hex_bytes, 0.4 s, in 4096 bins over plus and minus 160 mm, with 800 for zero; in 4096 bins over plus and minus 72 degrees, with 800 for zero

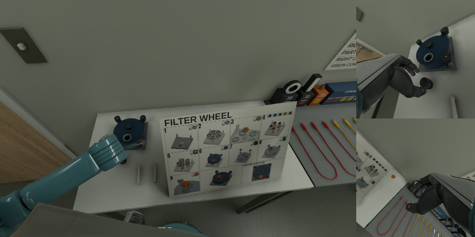R 507 278 260, 0 100 0, -21 0 98, 34, tips 15 22 125, 24 72 125, 6 71 125. L -224 553 265, 0 100 0, 65 0 -76, 46, tips 15 -16 124, 23 -77 125, 6 -78 125. Base. Head 10 52. Camera 621, 0 79 61, 100 0 0

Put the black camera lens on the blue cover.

800800800800800800A3E8008008008008008008008008008188148CD800800800855800800800800800800800800800800800800800800
